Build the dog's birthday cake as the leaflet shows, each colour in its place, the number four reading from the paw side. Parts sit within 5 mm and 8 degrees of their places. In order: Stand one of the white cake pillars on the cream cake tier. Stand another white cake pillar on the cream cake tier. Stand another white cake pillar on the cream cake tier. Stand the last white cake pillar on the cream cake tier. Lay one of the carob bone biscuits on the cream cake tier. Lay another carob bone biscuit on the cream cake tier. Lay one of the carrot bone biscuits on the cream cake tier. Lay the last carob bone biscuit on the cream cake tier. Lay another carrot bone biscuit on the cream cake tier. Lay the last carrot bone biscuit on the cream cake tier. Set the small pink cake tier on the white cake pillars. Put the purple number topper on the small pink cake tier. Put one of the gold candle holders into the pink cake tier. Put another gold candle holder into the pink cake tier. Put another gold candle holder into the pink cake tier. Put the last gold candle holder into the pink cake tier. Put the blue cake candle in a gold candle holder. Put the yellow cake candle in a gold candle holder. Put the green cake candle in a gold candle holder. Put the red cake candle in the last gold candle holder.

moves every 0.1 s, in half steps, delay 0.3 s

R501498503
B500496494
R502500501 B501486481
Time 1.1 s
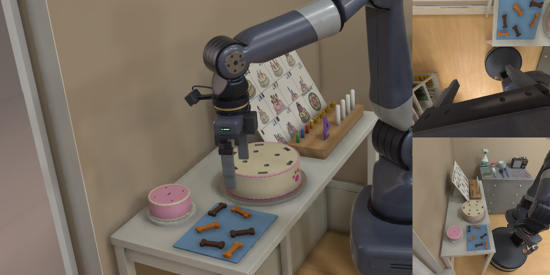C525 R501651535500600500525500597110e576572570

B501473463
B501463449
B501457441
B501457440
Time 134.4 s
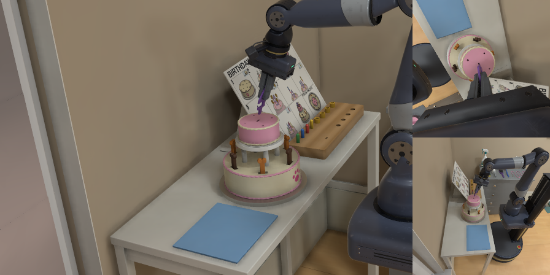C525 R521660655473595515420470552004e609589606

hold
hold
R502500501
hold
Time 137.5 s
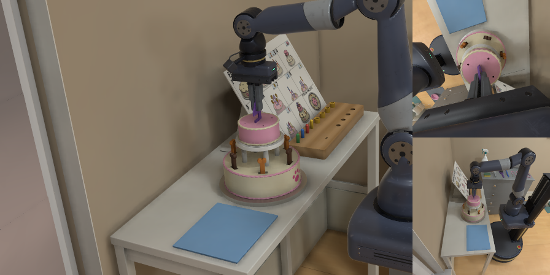C525 R517669656500600500413500550004e589590617

hold
hold
hold
hold
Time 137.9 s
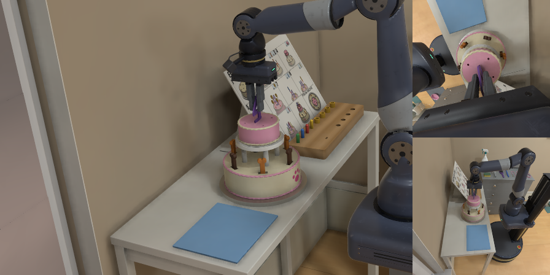C525 R517669656500600500413500550013e589591617

hold
R503476499
R502454501
R504442502
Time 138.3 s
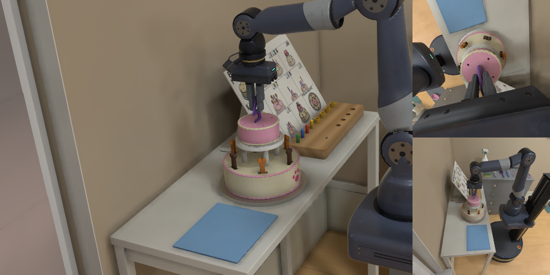C525 R517669656500600500413500550013e589591617

R505442507500502500500
R517460524500508500500
R530484547500514500517
R542502568500520500500
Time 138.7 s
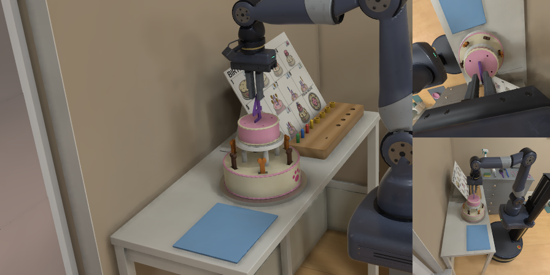C525 R517661656500600500413500550013e591590616

R550514583500524500500
R556522589500528500500
R555526586500532500500
R555532586501534498500
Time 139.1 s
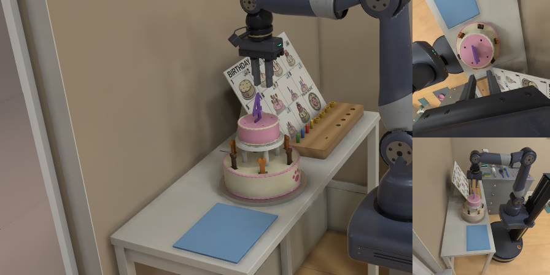C525 R523656665500600500419500558027e592590617

R553534585501534498500
R552536587502536501500
R551540586502536501500
R551544584501536498500
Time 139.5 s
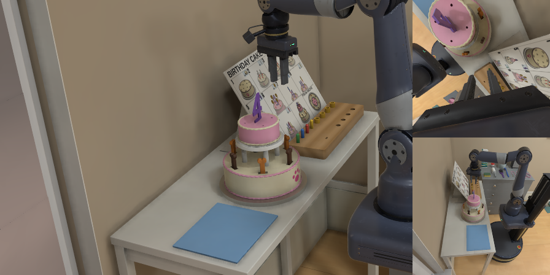C525 R536662686500600500437501577030e591591623

R551546582501538498500
R547548580502536501500
R548552578502536501500
R545558574500536500500
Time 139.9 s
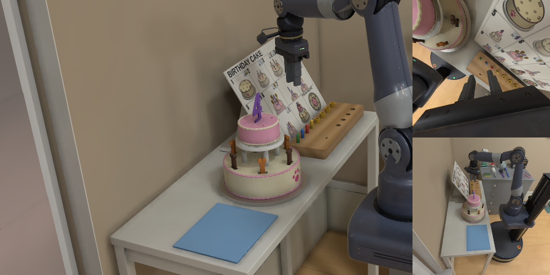C525 R547671705500600500460501592030e589593633

R543566571501534498500
R542574564503532499500
R538580557502530501500
R530584547500528500500
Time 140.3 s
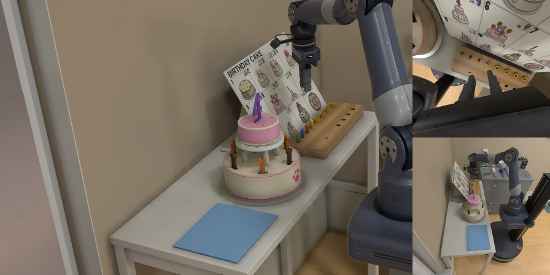C525 R558684722500600499487501599030e588598646

R520582532501524498500
R510566516503516499500
R504546504502510501500
R502526501
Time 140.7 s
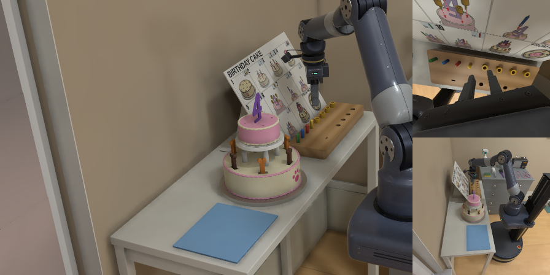C525 R565699733500600499507501600030e588606660

R500514500
hold
hold
hold
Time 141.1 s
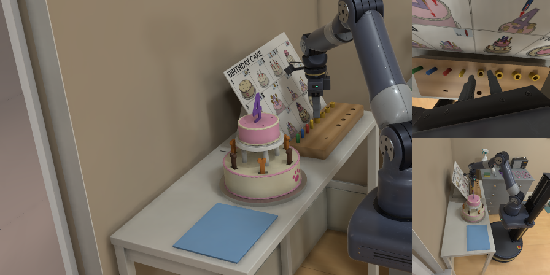C525 R566711735500600500516500599030e587610665

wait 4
R502498496
R500498496
hold
hold
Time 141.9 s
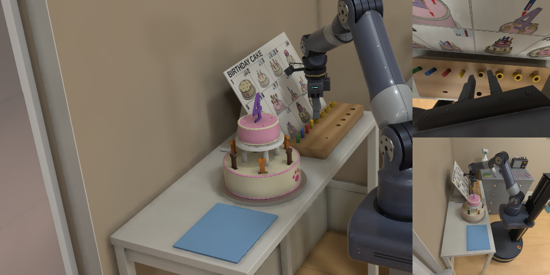C525 R566712735500600500516500599030e587610665

hold
R501510498
R501518498
R501518498
R501512498
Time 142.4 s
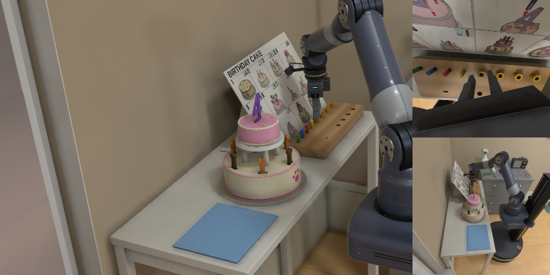C525 R566712735500600500516500599030e587610665

R501508498
R501506498
hold
hold
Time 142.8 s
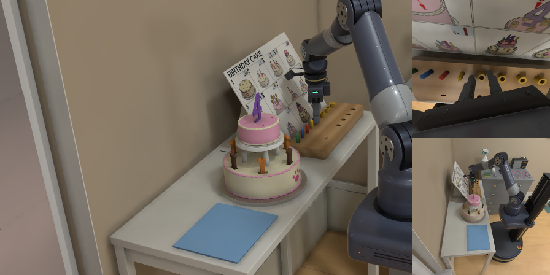C525 R566715735500600500516500599030e587611666

R500498500500500500485
R500500500
hold
R501500498
hold
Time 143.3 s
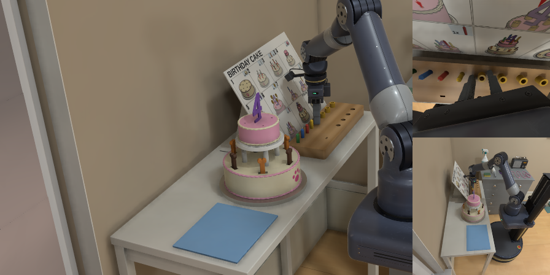C525 R566716735500600500516500599029e587611667

hold
R501476498
R499450497
R487426495
R470416489500502500500
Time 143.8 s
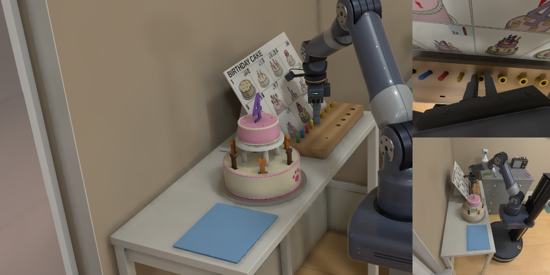C525 R566716735500600500516500599016e587611667

R448418478
R431424467
R425434458498502499500
R426442451
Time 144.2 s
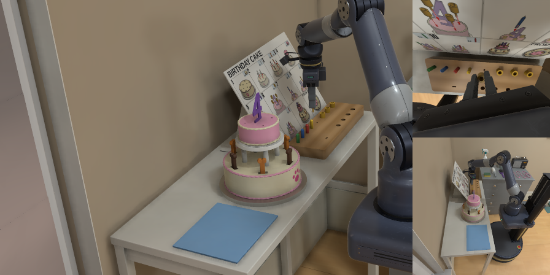C525 R561700733500600500516500599016e587607661

R427450445500502500500
R427452436
R432458430499502502500
R435460425499504502500
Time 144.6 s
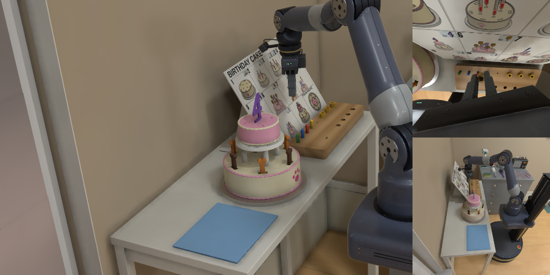C525 R545686724501600500518500598016e582603653

R440464420
R442468415
R447470410499502502500
R451472406
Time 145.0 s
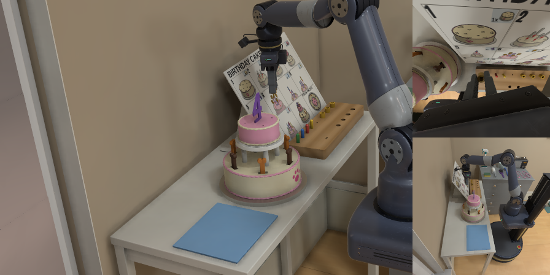C525 R530677709500600500520500598016e579599644

R455476403500502500500
R462480402500502500500
R467480401499502502500
R469482397497502501500
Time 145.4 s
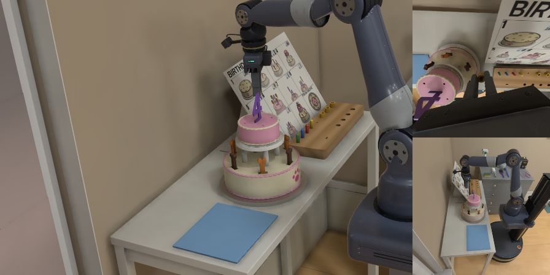C525 R518671689500600500521500598016e579596634

R474488401
R481494410
R491500430500502500500
R496508455
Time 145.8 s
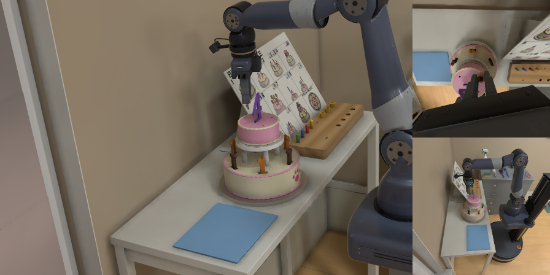C525 R511667669500600500522500597016e581593624

R499512479
R500510496
R502506501
hold
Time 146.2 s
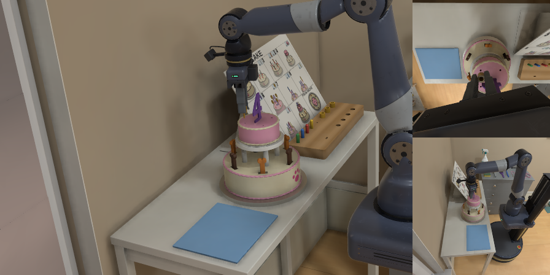C525 R507668653500600501524499597016e583592619

hold
R502498501
hold
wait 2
R503500504
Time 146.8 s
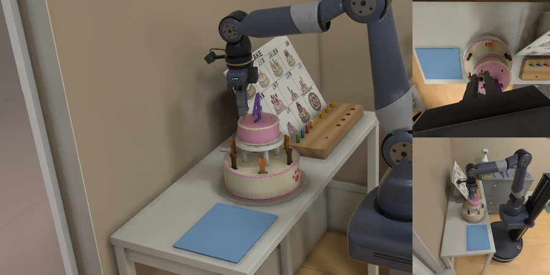C525 R507669653500600500523500597016e583592619

hold
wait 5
R500502500499500502500
R500506500
R502510501501500503500
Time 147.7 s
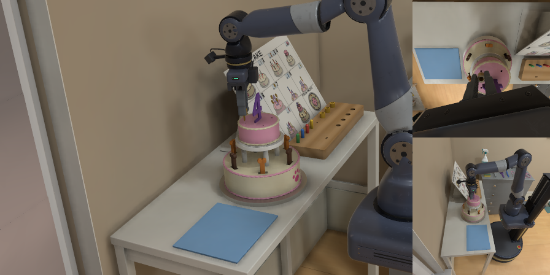C525 R508669654500600500523500597016e583592619

R502512501
R502514501
R500520500
R500520500
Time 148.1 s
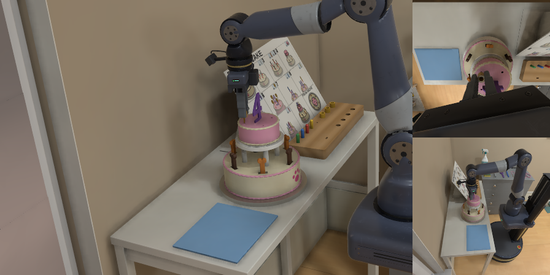C525 R507671654499600500523500597016e583592619

R502514501
R502506501
hold
hold
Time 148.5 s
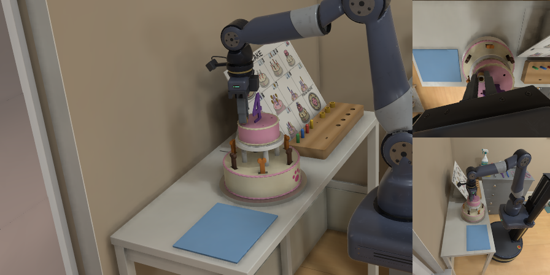C525 R507675654499600500523500597016e582592619

R502500501500500500510
hold
hold
hold
hold
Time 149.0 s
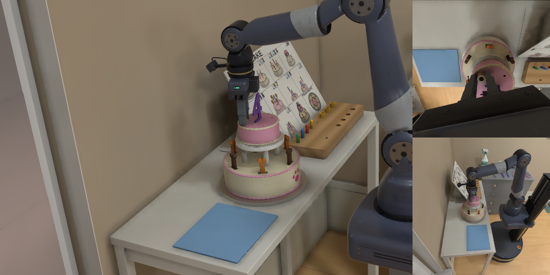C525 R507675654499600500523500597026e582592619

hold
R502484501
R503468508
R508470533
R512482560
R518492583498498499500
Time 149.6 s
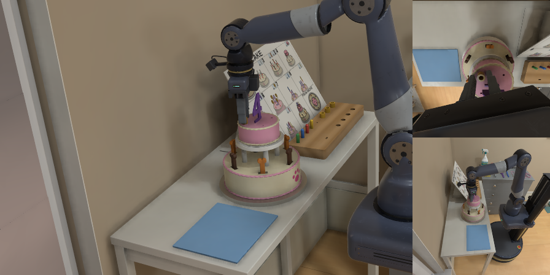C525 R507674654499600500523500597026e582592619

R525500596
R532504601
R536508601503498499500
R541510601
